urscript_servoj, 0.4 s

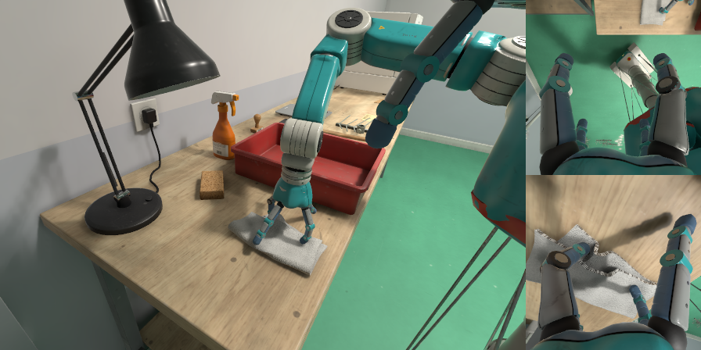R joints 84 69 -108 109 -93 52 118, 426 -317 18, 5 4 -100, -48 88 1, 82, tips 0 -50 125, 92 0 112, 0 46 124, -95 0 110. L joints 119 24 -76 71 -62 98 -16, 418 -28 362, 0 0 -100, 0 -100 0, 126, tips 0 73 123, 73 0 123, 0 -73 123, -73 0 123. Torso joints 475. Camera 610 115 422, -23 -83 -50, -97 24 5
servoj([1.4728, 1.2047, -1.8812, 1.9041, -1.6207, 0.9036, 2.0554]) # right
rq_move(88) # right
set_thumb([0.000, -0.050, 0.125]) # right
set_index([0.092, 0.000, 0.112]) # right
set_middle([0.000, 0.046, 0.124]) # right
set_ring([-0.095, 0.000, 0.110]) # right
servoj([2.0793, 0.4224, -1.3208, 1.2309, -1.0824, 1.7115, -0.2815]) # left
rq_move(0) # left
set_thumb([0.000, 0.073, 0.123]) # left
set_index([0.073, 0.000, 0.123]) # left
set_middle([0.000, -0.073, 0.123]) # left
set_ring([-0.073, 0.000, 0.123]) # left
set_torso([0.475])

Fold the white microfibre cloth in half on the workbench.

servoj([1.4699, 1.2013, -1.8833, 1.9019, -1.6280, 0.9025, 2.0600]) # right
rq_move(177) # right
set_thumb([0.000, -0.028, 0.121]) # right
set_index([0.086, 0.000, 0.117]) # right
set_middle([0.000, 0.024, 0.121]) # right
set_ring([-0.085, 0.000, 0.117]) # right
